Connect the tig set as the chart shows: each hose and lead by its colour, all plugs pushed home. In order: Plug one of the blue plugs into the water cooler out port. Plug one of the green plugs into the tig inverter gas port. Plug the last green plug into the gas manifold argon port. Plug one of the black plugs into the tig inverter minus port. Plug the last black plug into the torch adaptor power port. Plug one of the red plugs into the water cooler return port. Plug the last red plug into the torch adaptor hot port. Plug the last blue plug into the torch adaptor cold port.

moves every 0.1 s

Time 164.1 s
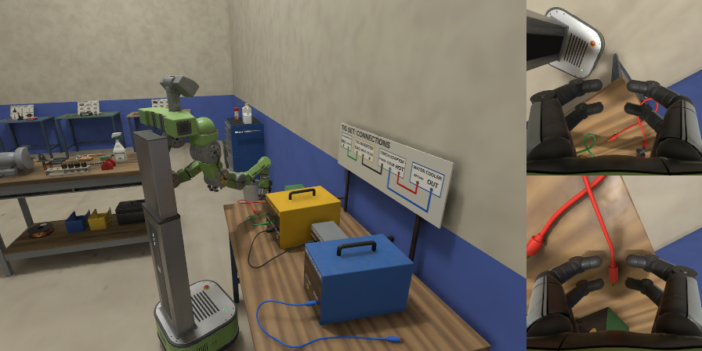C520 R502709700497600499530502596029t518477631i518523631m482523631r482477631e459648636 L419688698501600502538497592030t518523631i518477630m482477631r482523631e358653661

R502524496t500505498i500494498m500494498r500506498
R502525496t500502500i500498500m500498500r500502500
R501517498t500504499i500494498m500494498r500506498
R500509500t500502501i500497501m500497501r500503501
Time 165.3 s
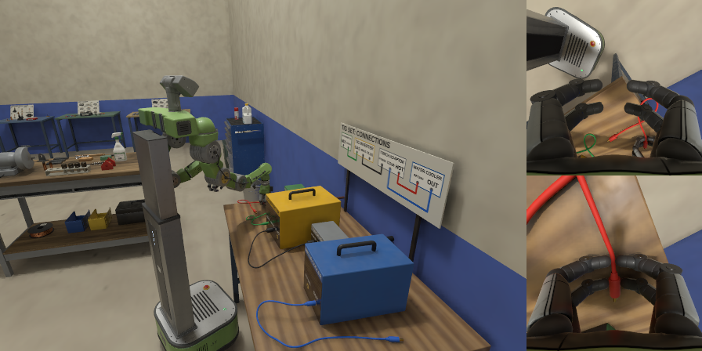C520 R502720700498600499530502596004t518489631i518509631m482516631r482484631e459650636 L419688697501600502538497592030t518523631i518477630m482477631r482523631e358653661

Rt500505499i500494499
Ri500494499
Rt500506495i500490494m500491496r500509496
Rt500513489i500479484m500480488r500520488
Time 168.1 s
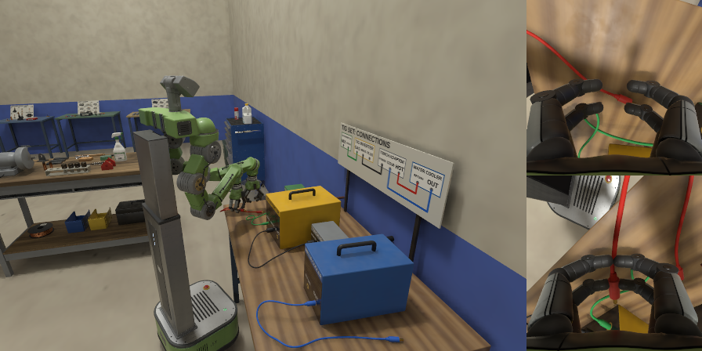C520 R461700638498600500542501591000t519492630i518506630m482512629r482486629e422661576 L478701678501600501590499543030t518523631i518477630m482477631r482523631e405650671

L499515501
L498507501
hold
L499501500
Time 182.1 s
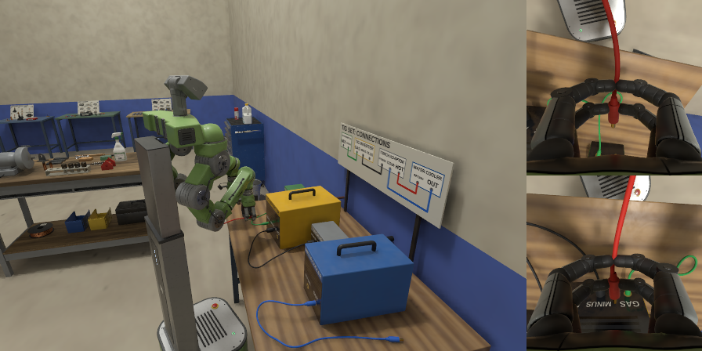C520 R480690595499600498470502595000t519492629i518507630m482512629r482486629e440653534 L455685637499600503459497591000t519508629i518494630m482487629r482513629e382646624

Ri500471475 B497490497
B498490497
B498490498
B498491499
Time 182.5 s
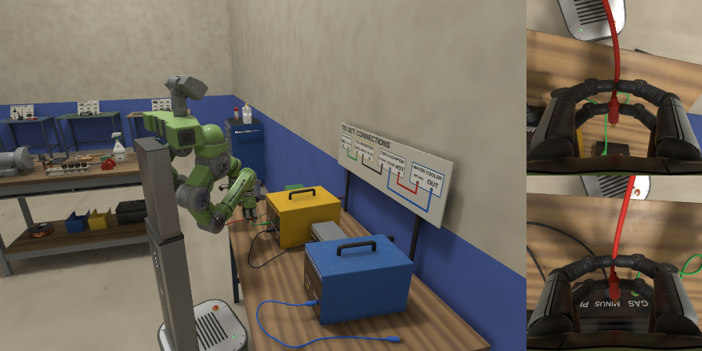C520 R482690590499600498470502595000t519492629i518507630m482512629r482486629e442652530 L457685632499600503459497591000t519508629i518494630m482487629r482513629e384646620

B498493498
B499494498
B499496499
B499497500
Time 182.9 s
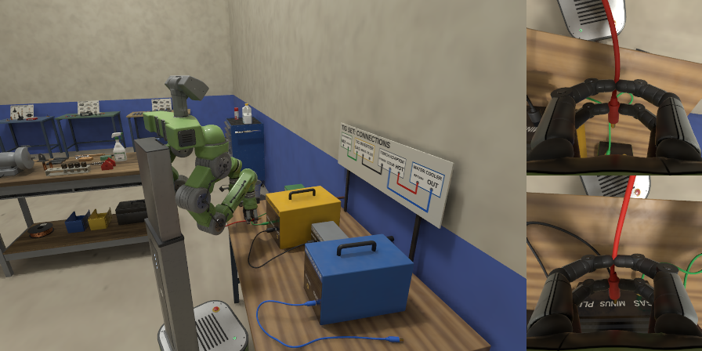C520 R483690588499600498471502596000t519492629i518507630m482512629r482486629e442653527 L458685630499600503460497591000t519508629i518494630m482487629r482513629e385646617

hold
hold
B500498499
B500496499
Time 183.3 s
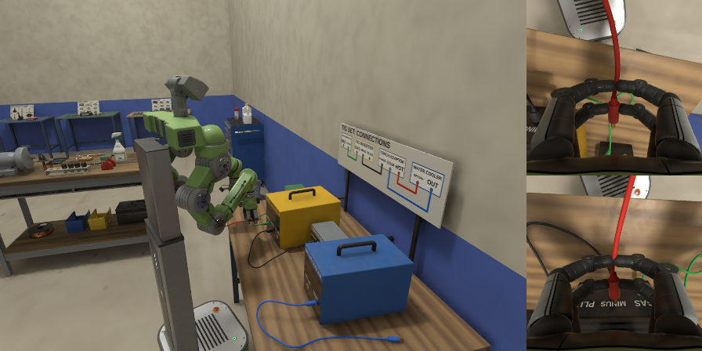C520 R483690587499600498471502596000t519492629i518507630m482512629r482486629e442653526 L458685630499600503460497592000t519508629i518494630m482487629r482513629e386646617

B499494499
B498493499
B498492498
B498491498
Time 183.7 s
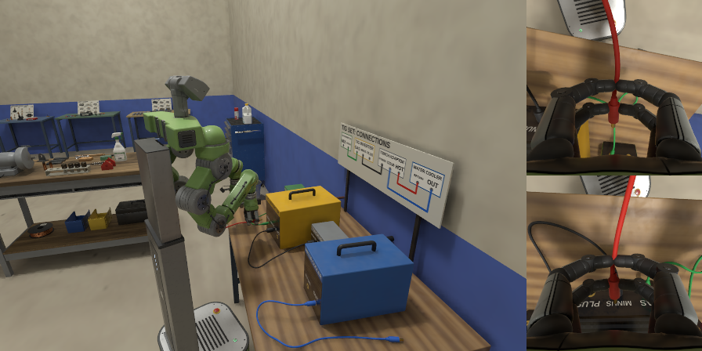C520 R484690584499600498471502596000t519492629i518507630m482512629r482486629e443652524 L460685626499600503460497592000t519508629i518494630m482487629r482513629e387646614

B498491498
B498490498
B498490497
B498490497
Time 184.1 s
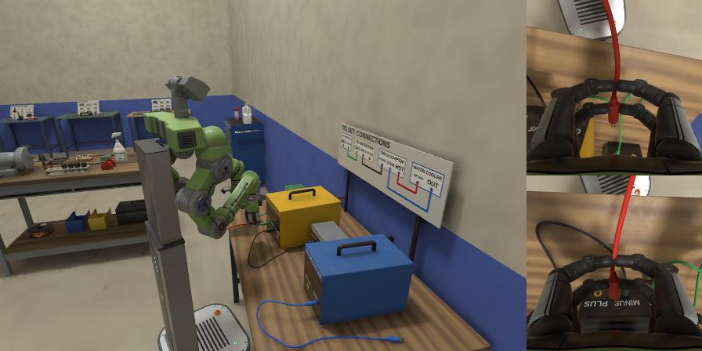C520 R486690580499600498472502596000t519492629i518507630m482512629r482486629e445653519 L462685622499600503461497592000t519508629i518494630m482487629r482513629e389646611

B498490498
B498490498
B498491498
B498493498
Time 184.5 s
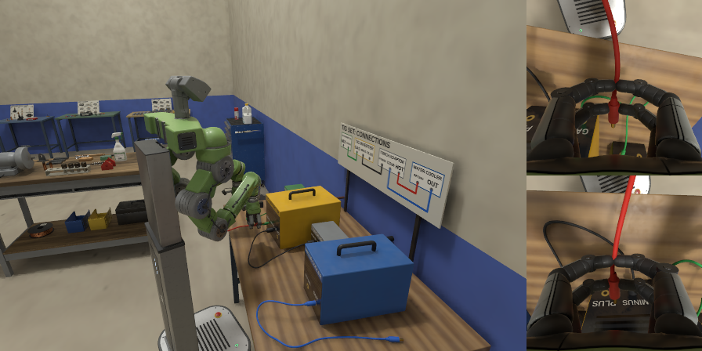C520 R487690575499600498472502596000t519492629i518507630m482512629r482486629e446653515 L464685618499600503461497592000t519508629i518494630m482487629r482513629e391646607

B499495499
B499496499
B499497499
hold
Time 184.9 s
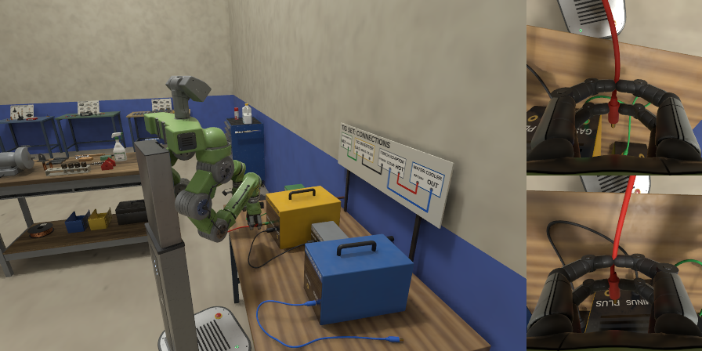C520 R488690574499600498473502596000t519492629i518507630m482512629r482486629e446653513 L464685616499600503462497592000t519508629i518494630m482487629r482513629e391646605

B500499500
B500498500
B499496499
B499494499
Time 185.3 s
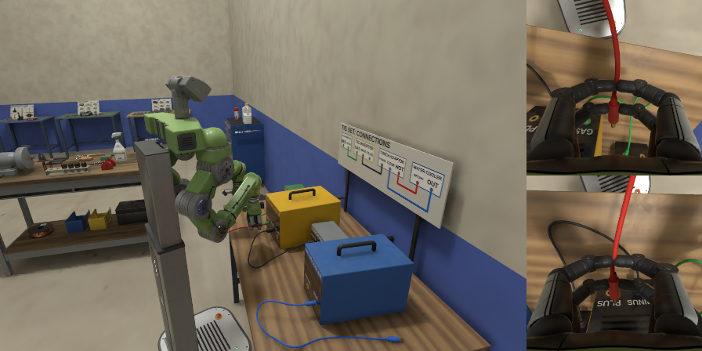C520 R488690573499600498473502596000t519492629i518507630m482512629r482486629e446652512 L465686615499600503462497592000t519508629i518494630m482487629r482513629e392646604

B499493499
B498492498
B498491498
B498490498
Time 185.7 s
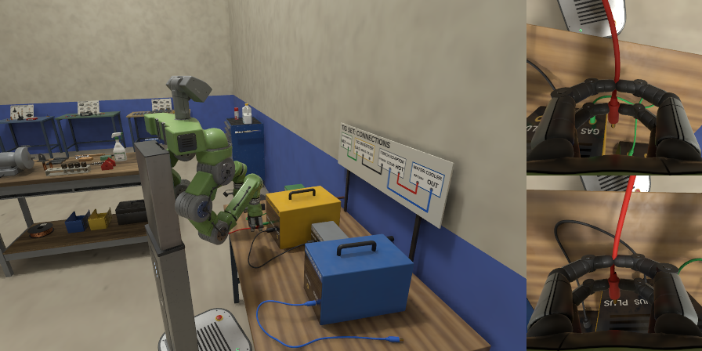C520 R489690569499600498473502596000t519492629i518507630m482512629r482486629e447652509 L466685612499600503462497593000t519508629i518494630m482487629r482513629e393646601

B498490498
B497490497
B498490497
B498490498
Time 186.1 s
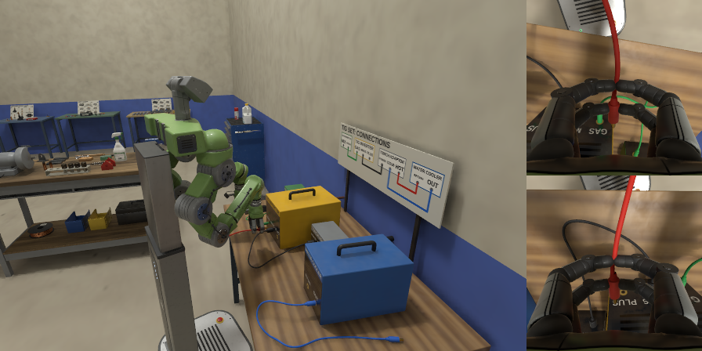C520 R491690564499600498474502597000t519492629i518507630m482512629r482486629e448652505 L468685607499600503463497593000t519508629i518494630m482487629r482513629e395646597

B498491498
B498492498
B498493498
B499494499
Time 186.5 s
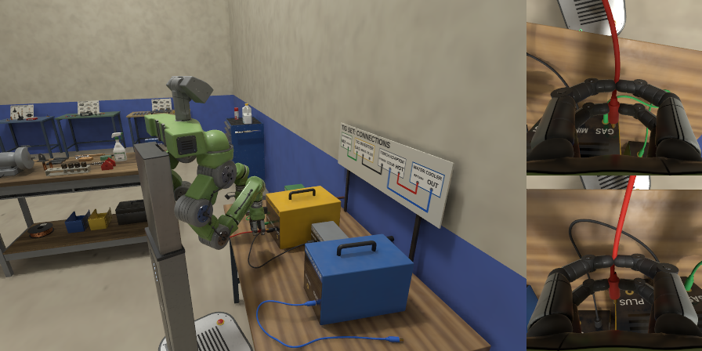C520 R492690560499600498475502597000t519492629i518507630m482512629r482486629e449652501 L470685603499600503464497593000t519508629i518494630m482487629r482513629e396646594

B499496499
B500498500
hold
B500499500
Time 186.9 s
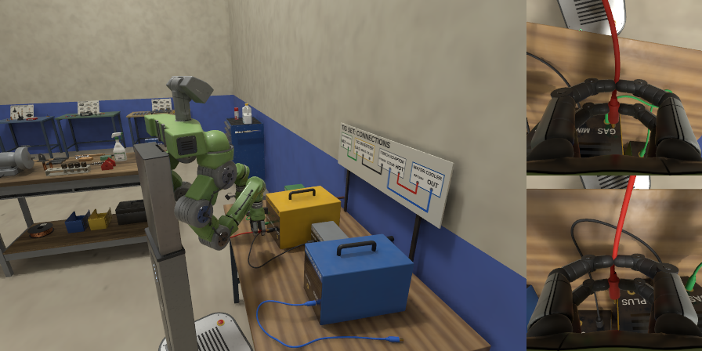C520 R493690559499600498475502597000t519492629i518507630m482512629r482486629e450652500 L470685602499600503464497593000t519508629i518494630m482487629r482513629e397646593

B499497499
B499495499
B499494499
L500499498500500500500 B498493498
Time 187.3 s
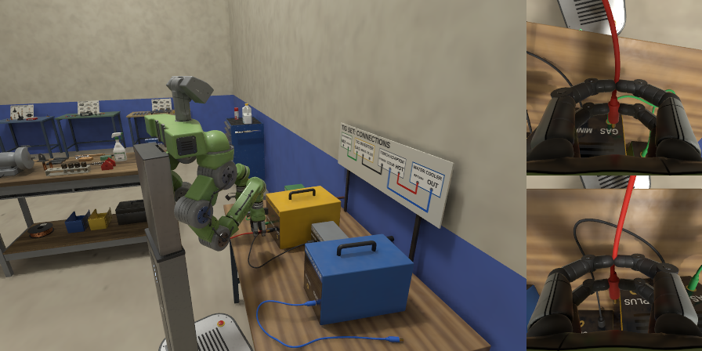C520 R493690557499600498475502597000t519492629i518507630m482512629r482486629e450652498 L471685600499600503464497593000t519508629i518494630m482487629r482513629e397646591

B498492498
B498491498
B498490498
B498490498
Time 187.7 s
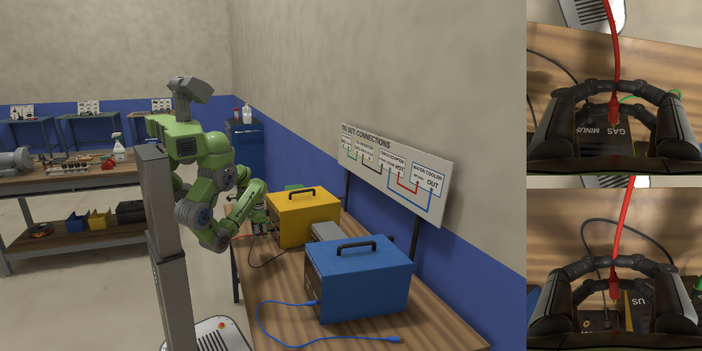C520 R494690553499600498475502597000t519492629i518507630m482512629r482486629e451652494 L472685596499600502464497593000t519508629i518494630m482487629r482513629e399646588

B498490498
B498490497
B498490497
B498491498
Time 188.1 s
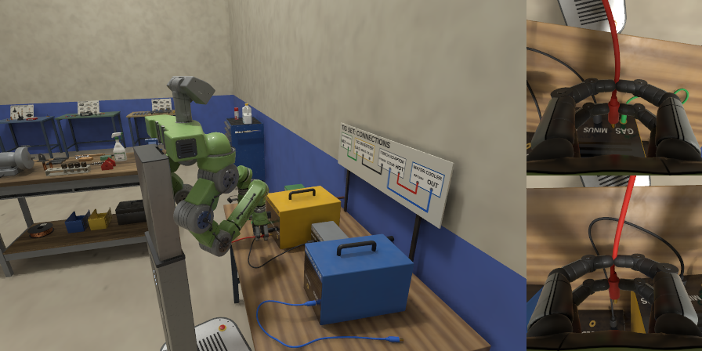C520 R496690548499600498476502597000t519492629i518507630m482512629r482486629e452652490 L474685592499600503465497594000t519508629i518494630m482487629r482513629e401646584

B498492499
B498493499
B499494498
B499496499
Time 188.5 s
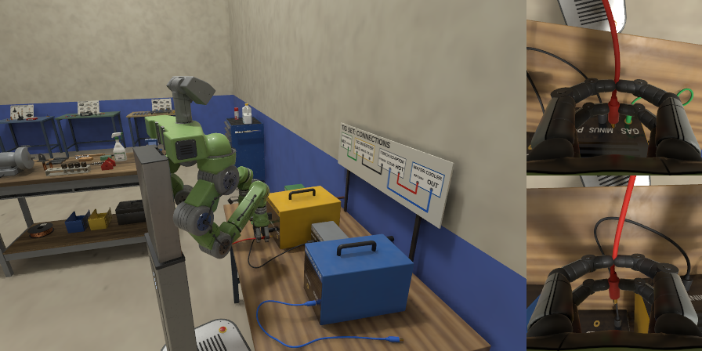C520 R497690545499600498477502597000t519492629i518507630m482512629r482486629e453652487 L475685589499600503465497594000t519508629i518494630m482487629r482513629e402646581

hold
hold
B500499499
B499497499
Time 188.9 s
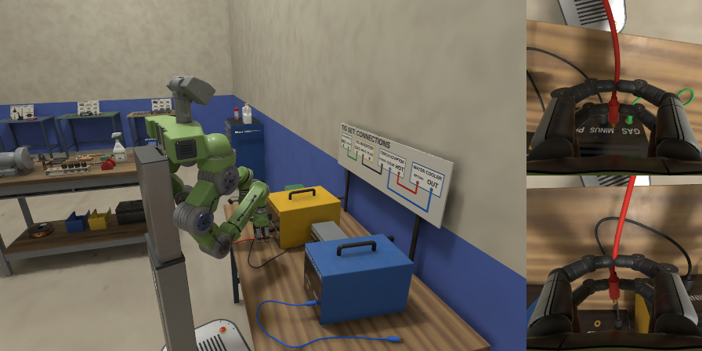C520 R497690545499600498477502597000t519492629i518507630m482512629r482486629e453653486 L475685588499600502466497594000t519508629i518494630m482487629r482513629e402646580

B499495499
B499494499
B499493498
B498492498
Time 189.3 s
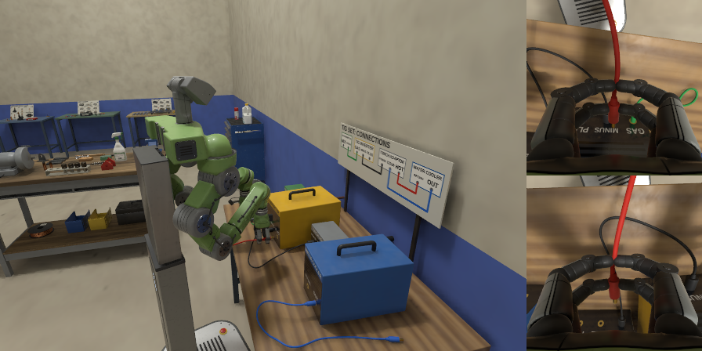C520 R498690542499600498477502597000t519492629i518507630m482512629r482486629e454652484 L476685585499600503466497594000t519508629i518494630m482487629r482513629e403646578

B498490498
B498490498
B498490498
B497490497
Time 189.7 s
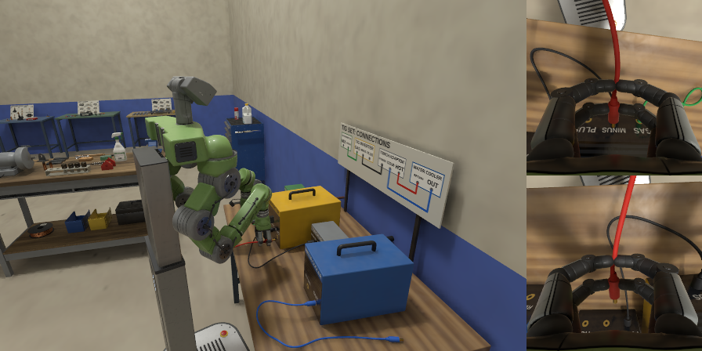C520 R499690537499600498478502597000t519492629i518507630m482512629r482486629e454652480 L478685581499600503467497594000t519508629i518494630m482487629r482513629e404646574

B497490497
B498490498
B499491499
B498492498
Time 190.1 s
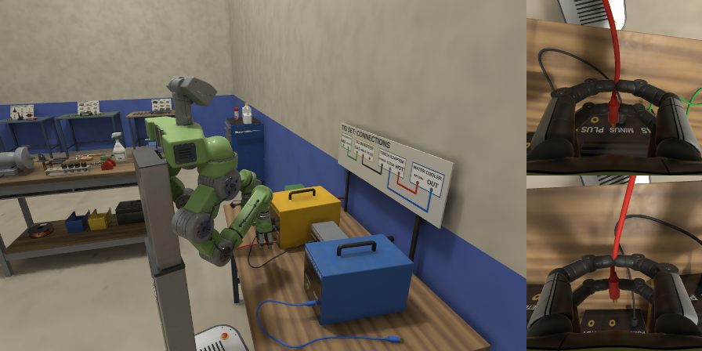C520 R500690533499600498478502598000t519492629i518507630m482512629r482486629e455652475 L479685576499600503467497594000t519508629i518494630m482487629r482513629e406646570

B498494498
B499495499
B500496499
hold
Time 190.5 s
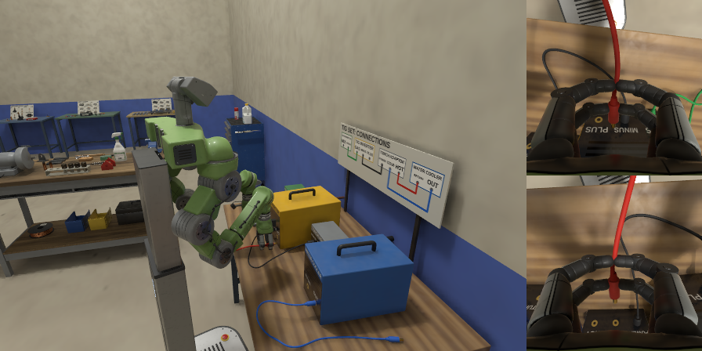C520 R501690530499600498479502598000t519492629i518507630m482512629r482486629e456653473 L480685574499600503468497595000t519508629i518494630m482487629r482513629e407646568

hold
B499499500
B499497500
B499496499
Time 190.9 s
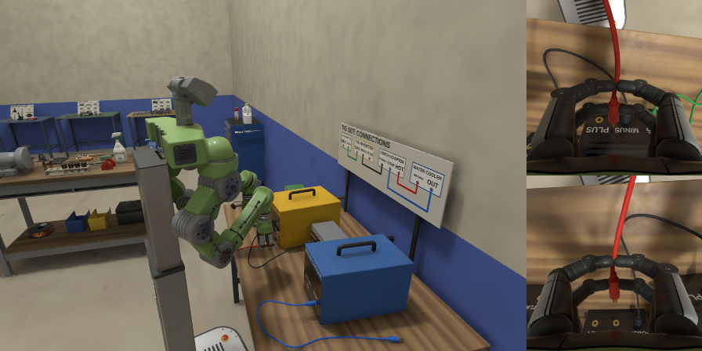C520 R501690530499600498479502598000t519492629i518507630m482512629r482486629e456653472 L480685574499600502468497595000t519508629i518494630m482487629r482513629e407646567

B499494499
B498493498
B498491498
B498490498
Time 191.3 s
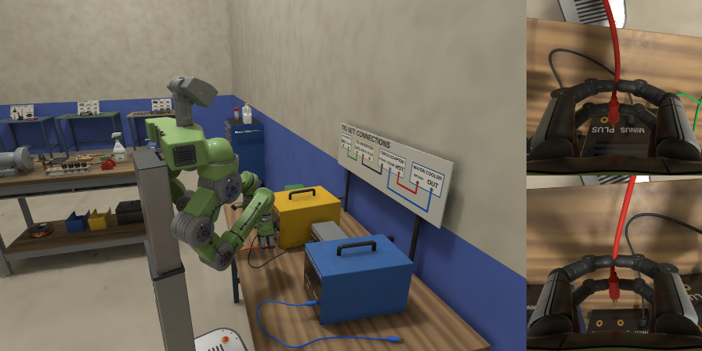C520 R502690527499600498479502598000t519492629i518507630m482512629r482486629e456652469 L481685571499600502468497595000t519508629i518494630m482487629r482513629e408646564

B498489498
B497488497
B497487497
B497486497
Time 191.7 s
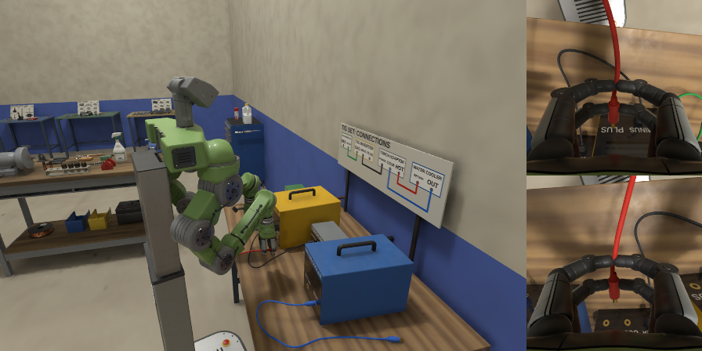C520 R503690521499600498480502598000t519492629i518507630m482512629r482486629e458653464 L483685565499600502469497595000t519508629i518494630m482487629r482513629e410646560

B497485497
B497484496
B496484496
B496483496
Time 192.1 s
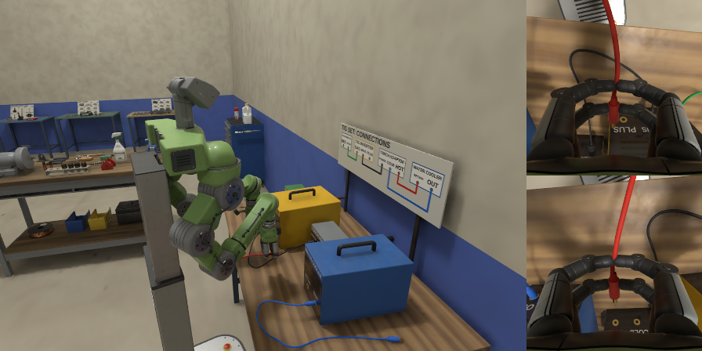C520 R506690513498600498481502598000t519492629i518507630m482512629r482486629e459652457 L486685557499600503470497595000t519508629i518494630m482487629r482513629e412646553

B496483496
B496483496
B496483496
B496482496
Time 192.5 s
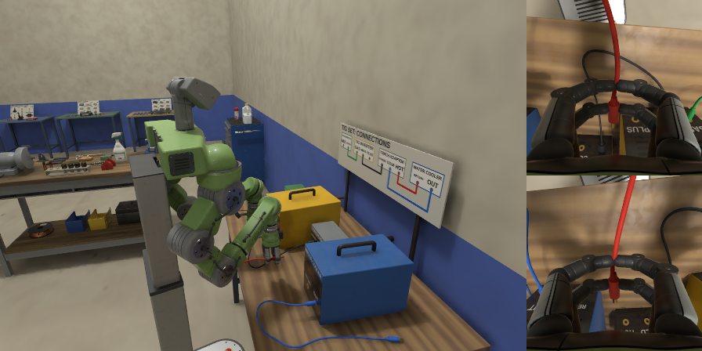C520 R507690505499600498482502598000t519492629i518507630m482512629r482486629e460652450 L488685549499600503471497596000t519508629i518494630m482487629r482513629e414646546

B497482496
B497483496
B496484496
B496484497
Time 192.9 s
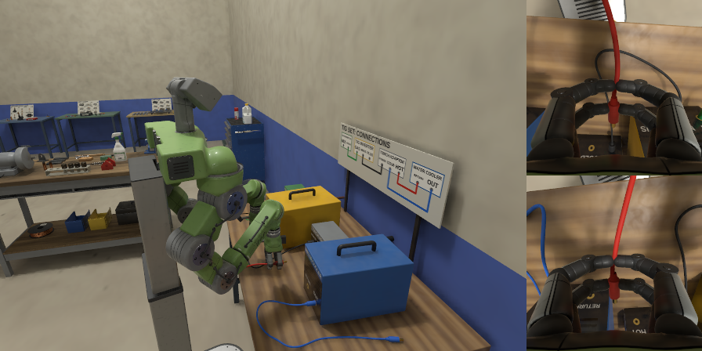C520 R509690498498600498483502599000t519492629i518507630m482512629r482486629e461652442 L491685542499600503472497596000t519508629i518494630m482487629r482513629e417646539

B497484497
B497485497
B497486496
B497487497
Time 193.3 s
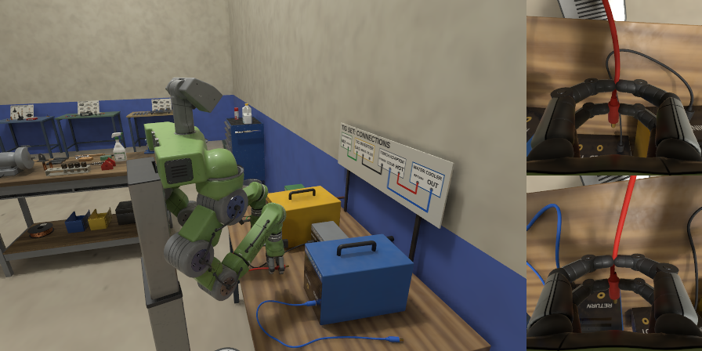C520 R511690490498600498484502599000t519492629i518507630m482512629r482486629e462652436 L492685536499600503473497596000t519508629i518494630m482487629r482513629e419646533

B497488497
B497490498
B498491498
B499492498
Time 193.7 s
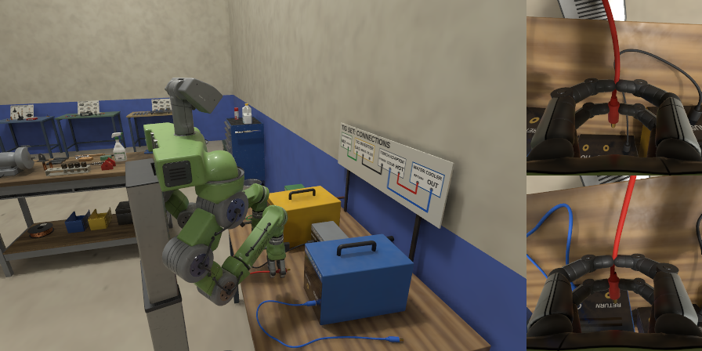C520 R512690485498600498485502599000t519492629i518507630m482512629r482486629e463652431 L494685530499600503474497596000t519508629i518494630m482487629r482513629e420646529

B499493498
B499495499
B499496499
hold
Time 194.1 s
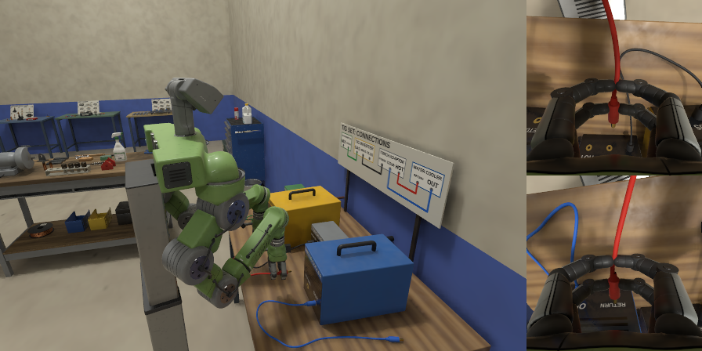C520 R513690482498600498485502599000t519492629i518507630m482512629r482486629e463653428 L495685528499600503474497597000t519508629i518494630m482487629r482513629e421646526

hold
hold
hold
hold
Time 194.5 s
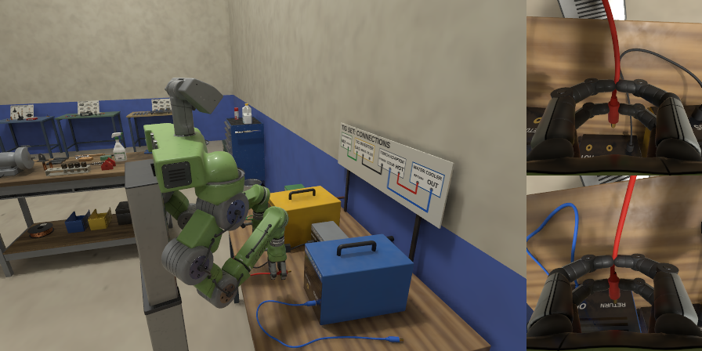C520 R512690483498600498485502599000t519492629i518507630m482512629r482486629e463652428 L495685528499600503474497597000t519508629i518494630m482487629r482513629e421646526

hold
Rt499518487
R500502499 L505502498
R501507499 L517506496
R502512498 L531510494
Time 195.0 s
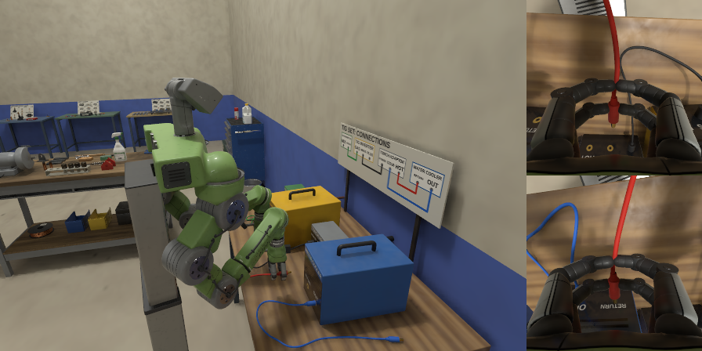C520 R512691482498600498485502599000t518493629i518507630m482512629r482486629e463654428 L498687527499600503474497597000t519508629i518494630m482487629r482513629e424647526

R502518497500499500500e497507497 L545512494
R504523497 L553513494
R508525498500499501500 L555512492500501500500t499481486
R513523499 L554514490
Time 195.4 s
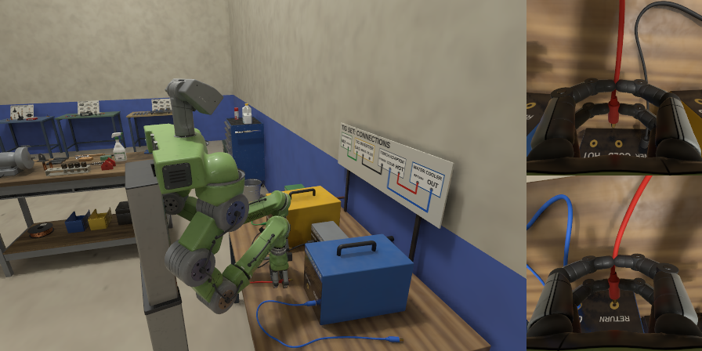C520 R515700482498600498484502599000t518493629i518507630m482512629r482486629e463658428 L518692525498600503475497597000t519508630i518494630m482487629r482513629e444649527

R515520500500500501500 L553517489
R516515500500500501500 L551519488500500499500i500529475
R515509500500500501500 L548521487
R512505501500499501500 L541520489499500499500
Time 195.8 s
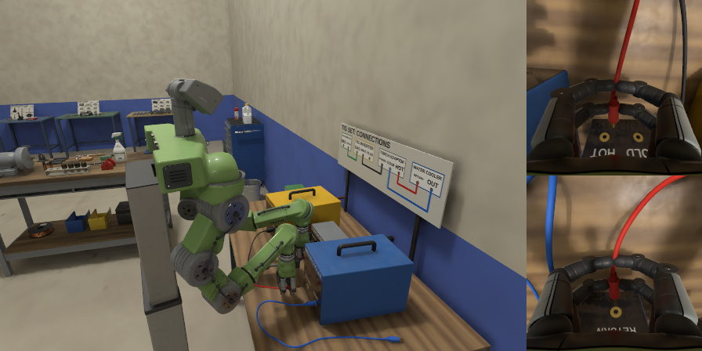C520 R522707482496600497484502599000t518493629i518507630m482512629r482486629e466661432 L540701520496600503475497597000t518508630i518494631m482487629r482513629e465649525

R507502501 L528513495
R503500501 L516506499
R500499500 L506502500
R499499500 L501500500500500499500
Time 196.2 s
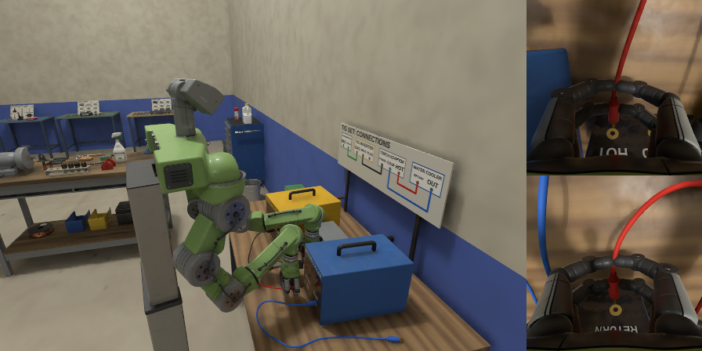C520 R524708482495600497483502599000t518493629i518507630m482512629r482486629e467661433 L549705519496600502475497597000t518508630i518494631m482487629r482513629e473648525

hold
hold
hold
hold
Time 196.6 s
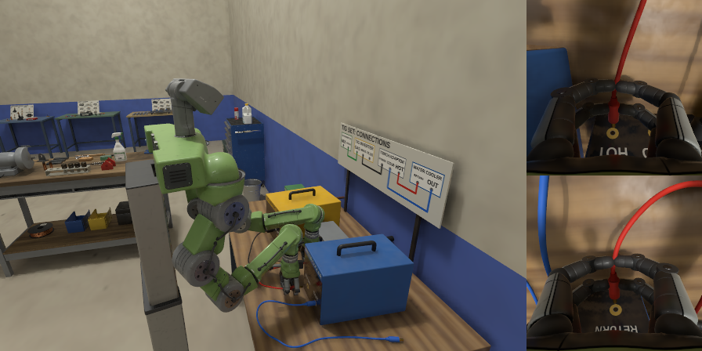C520 R524708482495600497483502599000t518493629i518507630m482512629r482486629e467661434 L549705519497600502475497597000t518508630i518494631m482487629r482513629e473648525

hold
L500500500
hold
hold
hold
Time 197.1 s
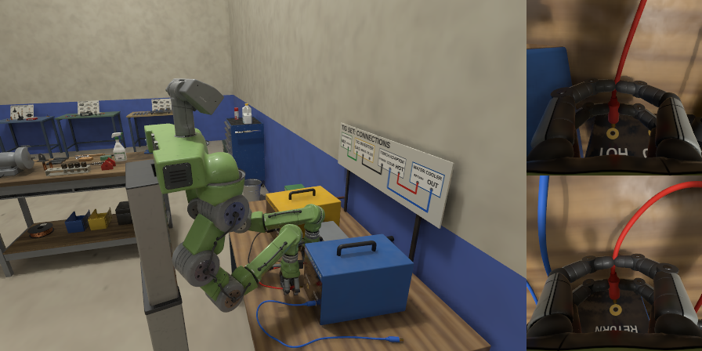C520 R524708482495600497483502599000t518493629i518507630m482512629r482486629e467661434 L549705519497600502475497597000t518508630i518494631m482487629r482513629e474648525

R505501501501501498500 L504500501501501499500
R511502502501501497500 L509502502501501497500
R511501502 L509502502
R509500502500500499500 L506501501
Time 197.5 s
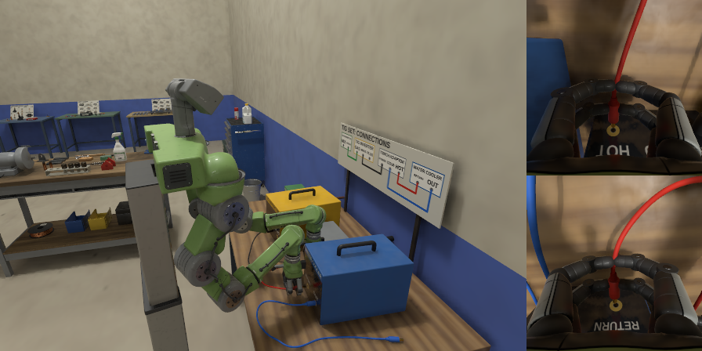C520 R528709483498600498484502599000t518493629i518507630m482512629r482486629e468662435 L552706520499600503476497597000t518508630i518494631m482487629r482513629e475648525

R507499502 L504499500
R505500501 L503499501
R503499500 L504499501
R501499500 L505499501
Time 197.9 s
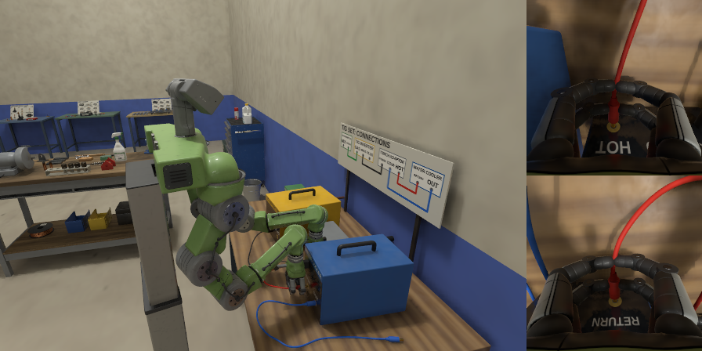C520 R530709483498600498484502599000t518493629i518507630m482512629r482486629e470662436 L554706520499600503476497597000t518508630i518494631m482487629r482513629e477647525

hold
hold
hold
R504499500 L504499501
